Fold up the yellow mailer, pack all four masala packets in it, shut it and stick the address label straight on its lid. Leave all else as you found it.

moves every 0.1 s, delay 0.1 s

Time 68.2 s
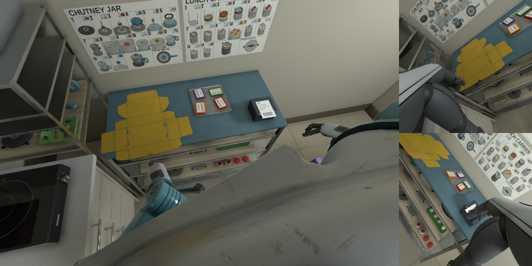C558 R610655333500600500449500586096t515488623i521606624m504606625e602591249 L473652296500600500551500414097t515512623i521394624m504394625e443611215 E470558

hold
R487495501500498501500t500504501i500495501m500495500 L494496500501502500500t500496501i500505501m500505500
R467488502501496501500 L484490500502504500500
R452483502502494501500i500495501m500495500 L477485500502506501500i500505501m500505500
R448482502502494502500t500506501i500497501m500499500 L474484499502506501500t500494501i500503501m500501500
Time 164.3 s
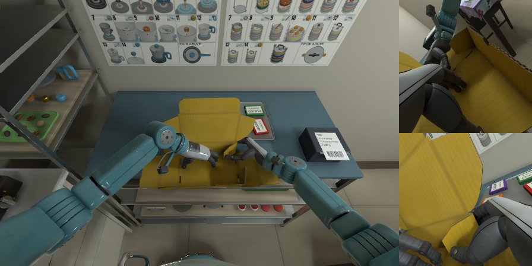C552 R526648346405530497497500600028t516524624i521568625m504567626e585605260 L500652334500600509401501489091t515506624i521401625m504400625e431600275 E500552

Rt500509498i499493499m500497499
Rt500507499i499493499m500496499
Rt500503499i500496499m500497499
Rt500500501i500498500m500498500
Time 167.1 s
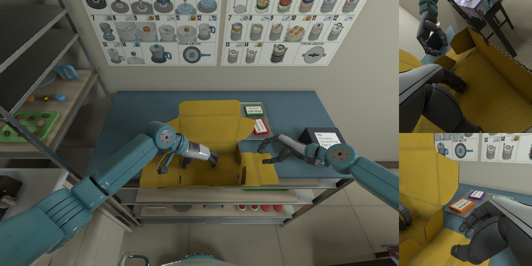C552 R557642338433574494482493598026t515526625i521567625m504567625e617585255 L500652334501600509401502489091t515506624i521401625m504400626e431601275 E500552

hold
R501500501500499499500t500498500i500502500m500502500
R503499498505495497500t500492500i500508500m500508500
R506497494509490494500t500487500i500513500m500513500
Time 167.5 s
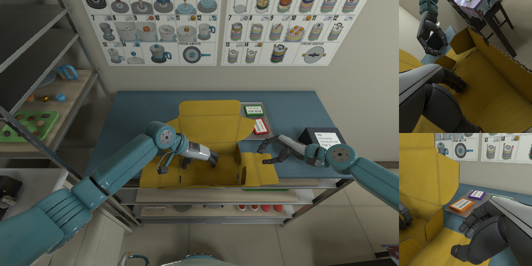C552 R557642338434575493482493598026t515526625i521568625m504568625e618585255 L500652334501600509401502489091t515506624i521401625m504400626e431601275 E500552

R507496492511488493500 Lm500501500
R507496492512487493500i500506500
R507497492512487493500
R507497492512487493500
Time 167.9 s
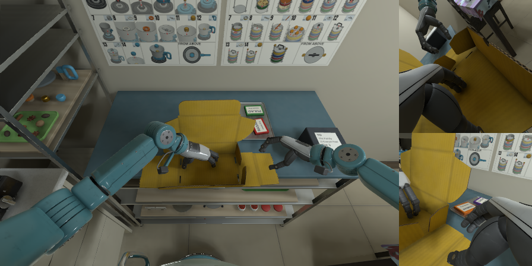C552 R560641334442581496465480592051t515514625i521580625m504580626e619584252 L500652334500600508401501489091t515506624i521401625m504400625e431600275 E500552

R507496492512487493500 Lt503494502
R507496491512487492500
R507496491512487492500
R506497492512488493500
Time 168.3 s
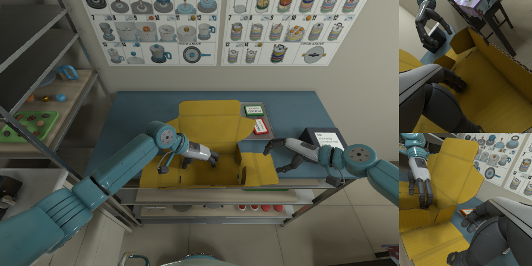C552 R563639330452588501446469578052t515513625i521580625m504581626e620584248 L500652334500600508401501489091t515506625i521401625m504400625e431600275 E500552

R507497492511488493500 Lm500502502
R507497491512488493500 Li500500501
R507498490512489494500
R505501490512492497500
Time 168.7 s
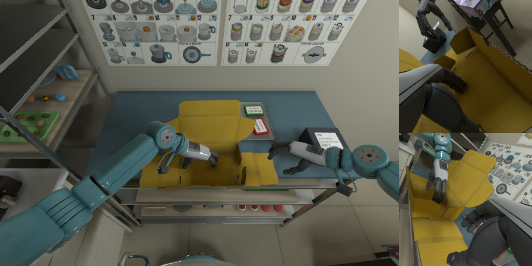C552 R567638327461591510430463561052t515513625i521580625m504581626e622582245 L500652334500600508401501489090t515505625i521400625m504400625e431600275 E500552

R503504488513499502500 Lt502495501
R500508485513506507500 Li500500499
R500510484513509508500 Lt502495500m499502501
R500511485514510509500
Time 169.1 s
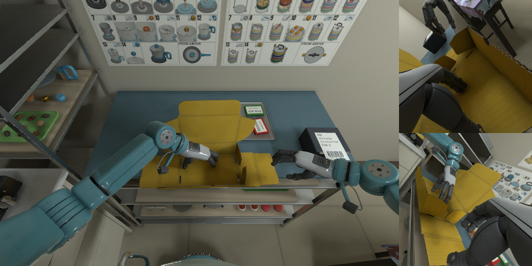C552 R568639322459587526429451551052t515513625i521580625m504581626e621585235 L500652334501600508401502489090t515505625i521401626m504400625e431601275 E500552

R501511485514510509500
R501511485514509509500e464524467
R500511485514509508500
R500513487513509508500
